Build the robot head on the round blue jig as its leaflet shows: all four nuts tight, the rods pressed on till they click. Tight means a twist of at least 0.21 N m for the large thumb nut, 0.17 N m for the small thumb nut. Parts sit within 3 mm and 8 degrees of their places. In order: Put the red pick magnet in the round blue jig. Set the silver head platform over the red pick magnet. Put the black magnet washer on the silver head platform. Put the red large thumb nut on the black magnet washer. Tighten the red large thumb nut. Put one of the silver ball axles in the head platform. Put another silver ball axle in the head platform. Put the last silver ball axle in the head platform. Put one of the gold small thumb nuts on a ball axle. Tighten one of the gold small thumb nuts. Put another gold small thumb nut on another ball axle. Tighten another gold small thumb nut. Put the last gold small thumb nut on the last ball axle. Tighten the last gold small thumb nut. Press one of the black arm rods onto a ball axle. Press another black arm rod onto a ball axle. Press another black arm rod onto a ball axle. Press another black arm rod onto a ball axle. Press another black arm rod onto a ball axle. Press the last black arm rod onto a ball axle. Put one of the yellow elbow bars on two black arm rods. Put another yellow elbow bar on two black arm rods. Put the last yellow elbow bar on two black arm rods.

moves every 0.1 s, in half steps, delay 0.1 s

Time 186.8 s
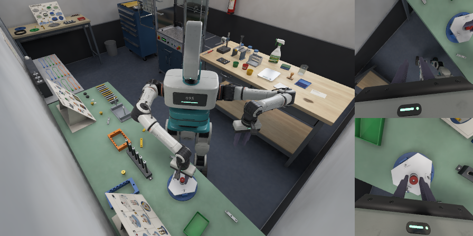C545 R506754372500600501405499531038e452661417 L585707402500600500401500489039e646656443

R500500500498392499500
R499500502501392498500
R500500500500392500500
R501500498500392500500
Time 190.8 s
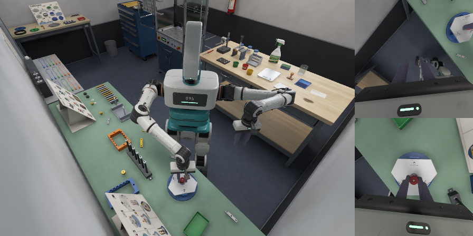C545 R506754372501600500401501516029e451662417 L585707402500600500401500489039e646656443

R496500502500608503500
R499500502500608503500
R499500502502608501500
R499500502502608501500
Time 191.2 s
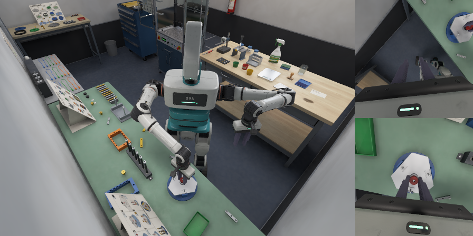C545 R506754371501600500444501583029e453659418 L585707402500600500401500489039e646656443

R499500502502608501500e519478504
R499500502502608501500
R499500502502608501500
R499500502502602501500
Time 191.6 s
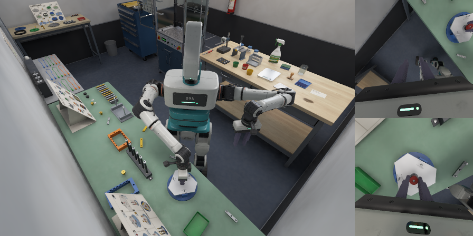C545 R506754372501600500522500598029e456654419 L585707402500600500401500489039e646656443

R499500502502564501500
hold
hold
hold
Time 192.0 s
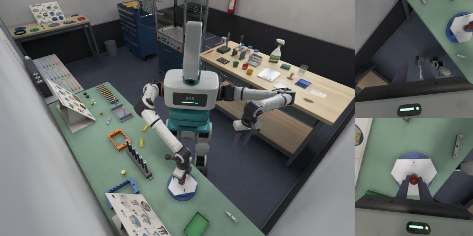C545 R506754372500600500548500588029e457653419 L585707402500600500401500489039e646656443

R499500502502498501515
R499500502502490501509
R499500502500454500500
R499500502500416500500
R500500500500398500500
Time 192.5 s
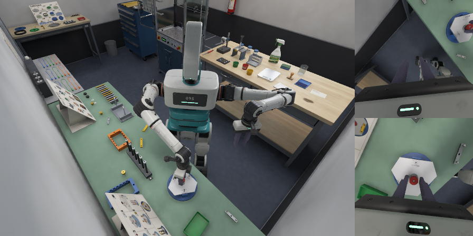C545 R505754372500600500517500599038e456655419 L585707402500600500401500489039e646656443

R501500498502394501500
R501500498500394500500
R500500500500394500500
R500500500500394500500
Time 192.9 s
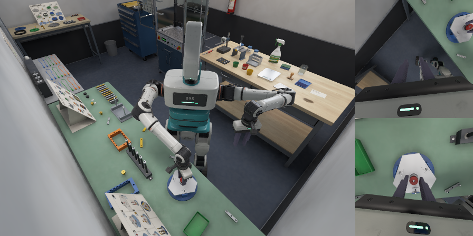C545 R505754372500600500441500580038e453659418 L585707402500600500401500489039e646656443

R500500500500394500500
R500500500501394498500
R500500500501394498500
R500500500500396500500
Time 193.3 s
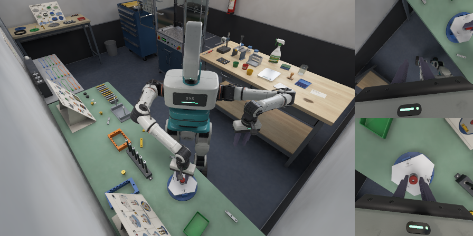C545 R505754372500600501401500513038e451663417 L585707402500600500401500489039e646656443

R500502500500394500500e494506501
R501500498498394499500
R500500500500394500500
R499502502500394500500
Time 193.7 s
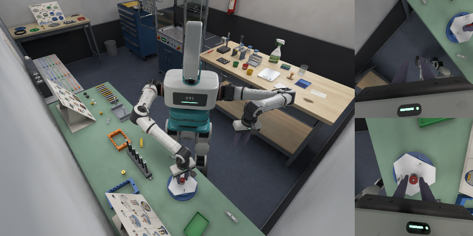C545 R505754372500600500428500430038e450665417 L585707402500600500401500489039e646656443

R500500500500394500500
R500500500500394500500
R500500500501396498500
R501500498501396498500
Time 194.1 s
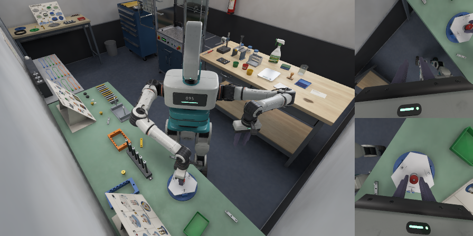C545 R505754372500600500490500400038e448668417 L585707402500600500401500489039e646656443

R500500500500394500500
R500500500500394500500e500502500
R500500500500394500500
R500500500500394500500
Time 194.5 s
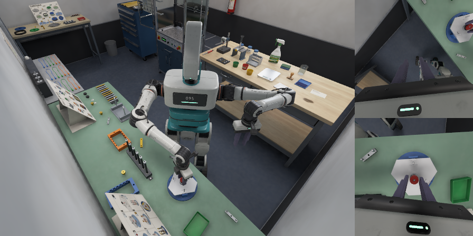C545 R506754372500600500565500424038e448669417 L585707402500600500401500489039e646656443

R500500500500394500500
R500500500500394500500
R500500500500402500462
R500500500500438500500
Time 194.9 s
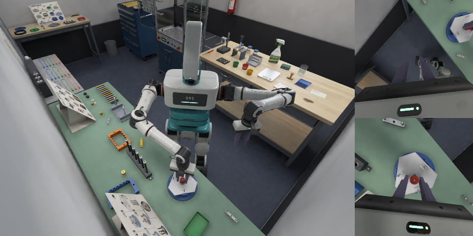C545 R505754372500600500600500491038e447671417 L585707402500600500401500489039e646656443

R500500500500484500500
R500500500500540500500
R500502500500584500500
R500502500500604500500e504486501
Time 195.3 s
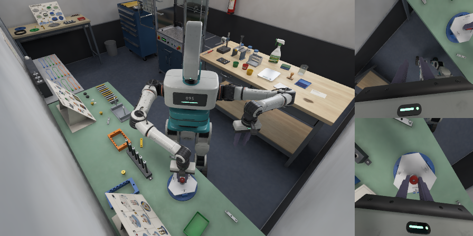C545 R506754372500600500595500470029e447671417 L585707402500600500401500489039e646656443

R500502500500606500500
R500502500500606500500
R498502499500606500500
R498502499500608500500
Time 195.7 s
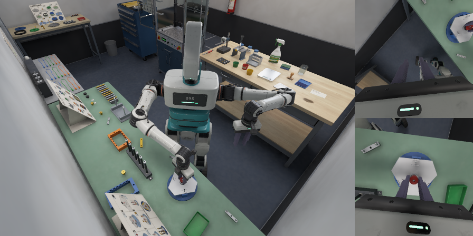C545 R506754372500600501544501410029e448669417 L585707402500600500401500489039e646656443

R498502499499608502500
R498502499499606502500
R498502499499606502500
R498502499499606502500
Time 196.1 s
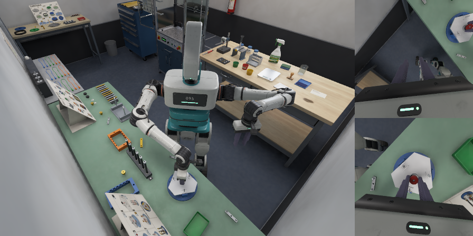C545 R506754372501600501466501406029e449667417 L585707402500600500401500489039e646656443

R498502499499606502500e506482502
R498502499499606502500
R497502500499606502500
R497502500500606503500
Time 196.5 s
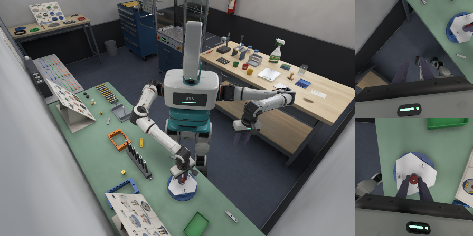C545 R506754372501600500405501469029e450664417 L585707402500600500401500489039e646656443

R497502500500608503500
R497502500500608503500
R497502500500608503500
R497502500500608503500
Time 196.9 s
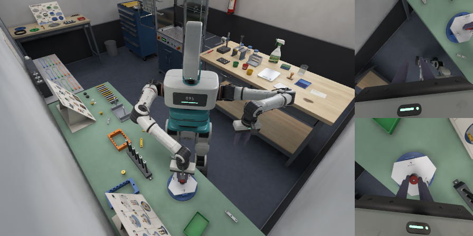C545 R506754372501600500407501537029e451662417 L585707402500600500401500489039e646656443

R496502499500600503500e513482502
R496502499502564501500
hold
R497502500500508500500
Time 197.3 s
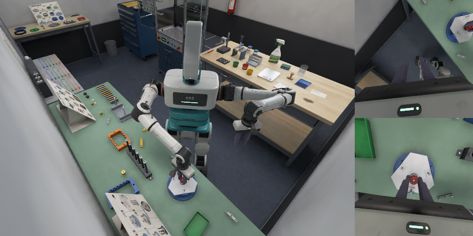C545 R506754372500600500434500575028e453659418 L585707402500600500401500489039e646656443

hold
hold
R497502500500504500515
hold
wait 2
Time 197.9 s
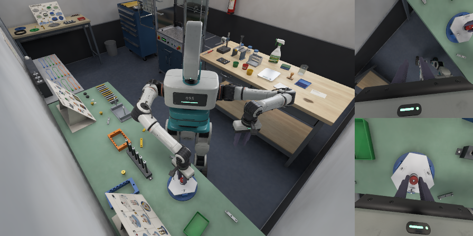C545 R505754372500600500435500576043e452659418 L585707402500600500401500489039e646656443

hold
hold
hold
R500474500
R495446504
